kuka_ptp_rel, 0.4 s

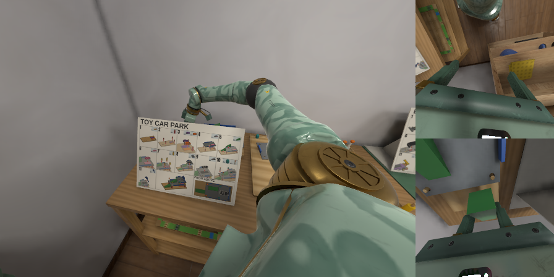R joints 107 62 -116 64 -85 68 125, 591 -494 112, 27 18 -94, -52 85 1, 43. L joints 124 40 -97 124 143 -105 115, 387 138 263, -1 0 -100, -1 100 0, 110. Torso joints 277. Base. Head -54 39. Camera 143 -70 543, 46 -63 -62, -81 -59 0

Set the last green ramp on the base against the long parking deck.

R: PTP_REL {A1 -8.07, A2 -4.72, A3 2.10, A4 -8.63, A5 4.41, A6 -4.75, A7 -1.59}
R: GRIP(33.5)
L: PTP_REL {A1 -0.05, A2 0.05, A3 -0.01, A4 -0.02, A5 -0.03, A6 0.00, A7 -0.06}
